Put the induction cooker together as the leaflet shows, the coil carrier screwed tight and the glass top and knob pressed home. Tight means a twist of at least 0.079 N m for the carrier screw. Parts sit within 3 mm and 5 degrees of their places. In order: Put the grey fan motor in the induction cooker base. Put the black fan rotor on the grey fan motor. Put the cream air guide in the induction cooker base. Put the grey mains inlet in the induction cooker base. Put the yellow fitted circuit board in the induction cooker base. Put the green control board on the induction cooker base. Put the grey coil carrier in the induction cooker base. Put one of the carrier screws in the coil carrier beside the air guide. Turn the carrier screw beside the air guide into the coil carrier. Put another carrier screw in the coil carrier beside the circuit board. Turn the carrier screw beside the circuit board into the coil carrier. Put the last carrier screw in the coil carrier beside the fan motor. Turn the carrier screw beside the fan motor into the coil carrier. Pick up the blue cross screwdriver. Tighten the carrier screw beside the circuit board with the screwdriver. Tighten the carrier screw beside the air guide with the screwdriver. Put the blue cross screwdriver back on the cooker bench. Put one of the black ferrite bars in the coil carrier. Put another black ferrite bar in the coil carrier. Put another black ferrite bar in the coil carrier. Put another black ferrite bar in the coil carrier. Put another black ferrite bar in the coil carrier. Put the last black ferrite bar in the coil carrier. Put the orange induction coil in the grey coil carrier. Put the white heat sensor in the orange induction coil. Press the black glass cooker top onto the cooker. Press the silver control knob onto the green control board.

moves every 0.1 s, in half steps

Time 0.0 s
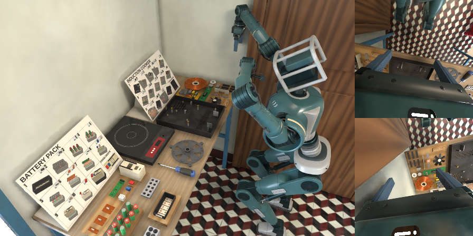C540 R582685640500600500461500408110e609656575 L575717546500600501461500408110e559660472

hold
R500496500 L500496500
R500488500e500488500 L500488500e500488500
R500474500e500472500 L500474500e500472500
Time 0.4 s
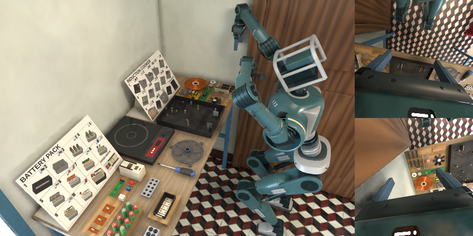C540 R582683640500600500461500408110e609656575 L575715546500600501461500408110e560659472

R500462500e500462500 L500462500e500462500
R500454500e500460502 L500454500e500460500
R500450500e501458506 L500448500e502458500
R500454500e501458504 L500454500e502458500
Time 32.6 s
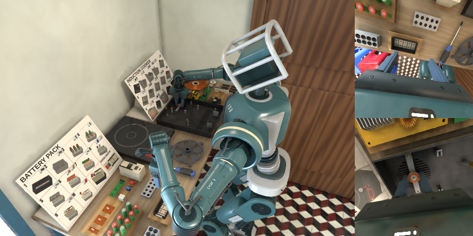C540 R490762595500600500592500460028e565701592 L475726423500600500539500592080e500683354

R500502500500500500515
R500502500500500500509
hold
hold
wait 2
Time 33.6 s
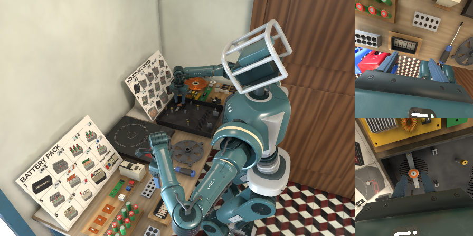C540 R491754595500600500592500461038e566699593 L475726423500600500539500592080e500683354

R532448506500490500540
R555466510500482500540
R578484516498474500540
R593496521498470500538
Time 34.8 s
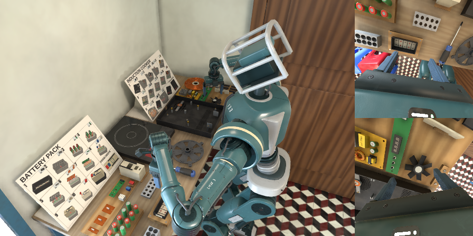C540 R545751607500600500598500522099e616679595 L475726423500600500539500592080e500683354

R526538507500492498500
R509530502
R500516500500500500500
R500506500
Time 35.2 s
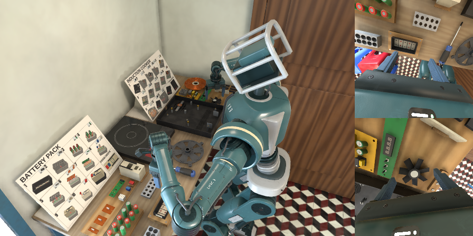C540 R547756607500600500597500524099e617678595 L475726423500600500539500592080e500683354

hold
hold
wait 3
R500516502
R500532502
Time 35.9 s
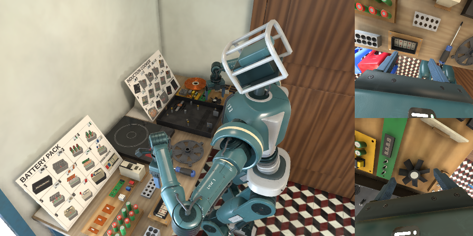C540 R547759608500600500597500524099e617679595 L475726423500600500539500592080e500683354

R500534502
R500528502
R500516500
hold
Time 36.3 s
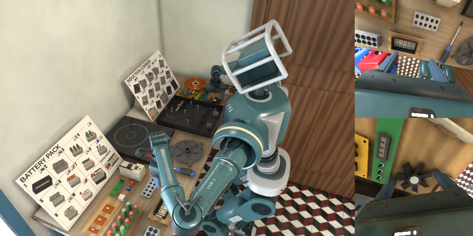C540 R547764608500600500597500524099e616681595 L475726423500600500539500592080e500683354

hold
R500500500500500500460
R500500500500500500460
R500500500500500500460
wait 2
R500500500500500500460
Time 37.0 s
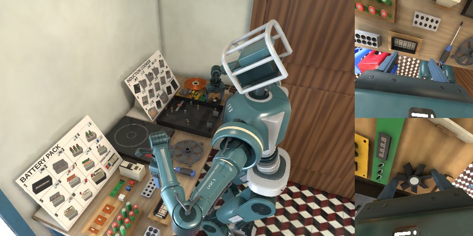C540 R547764608500600500597500524088e616681595 L475726423500600500539500592080e500683354

R500500500500500500490
R500500500500500500490
R500500500500500500490
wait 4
R500482500
R500464500
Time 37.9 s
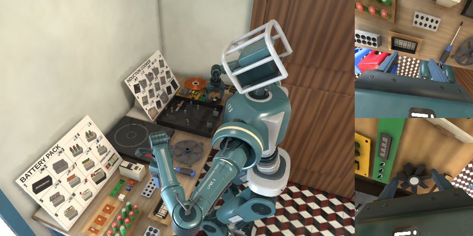C540 R547761608500600500597500524087e616680595 L475726423500600500539500592080e500683354

R498446500
R494436499
R477440494
R453454490
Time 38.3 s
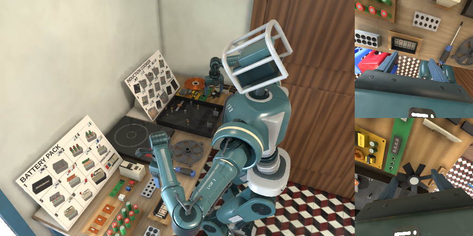C540 R543748607500600500597500524087e617678595 L475726423500600500539500592080e499683354

R426476483
R405492479
R394500479e403546516
R392500479e396538509
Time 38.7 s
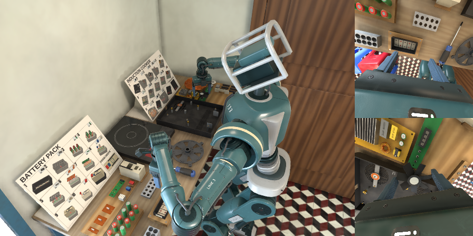C540 R522746603500600500597500524087e600688598 L475726423500600500539500592080e499683354

R392498479e396532501
R394502479e395528493
R396504479e398520486
R403506479
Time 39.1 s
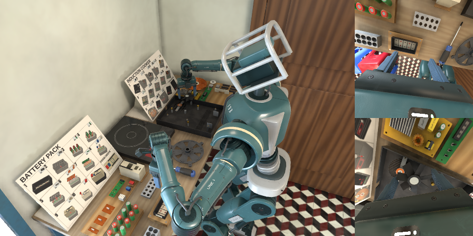C540 R499746598501600499597499524087e577694597 L475726423500600500539500592080e499683354

R424524486
R450542491
R477544496
R494534499
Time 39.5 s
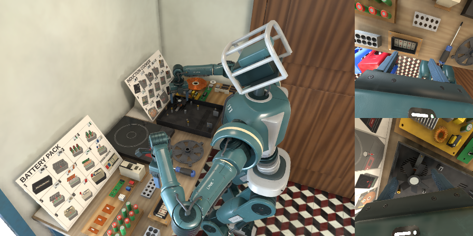C540 R490754596500600500597500524087e565698593 L475726423500600500539500592080e499683354

R500520502
hold
hold
hold
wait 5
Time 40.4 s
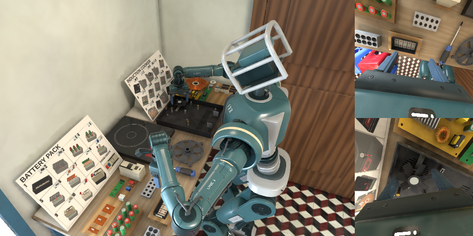C540 R490756596500600500597500524087e565699593 L475726423500600500539500592080e499683354

R498502502500492500500
R497506505500488500500
R498510502500490500500
R500512502
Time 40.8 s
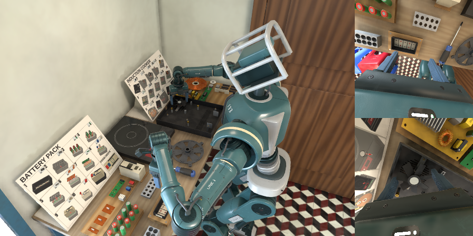C540 R490757597500600500595500530087e565699593 L475726423500600500539500592080e499683354

R500512500
R500510500
hold
hold
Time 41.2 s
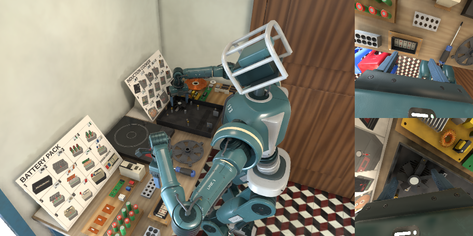C540 R490759597500600500595500530087e565700592 L475726423500600500539500592080e499683354

R500502500
hold
R500502500500500500514
R500502500500500500508
hold
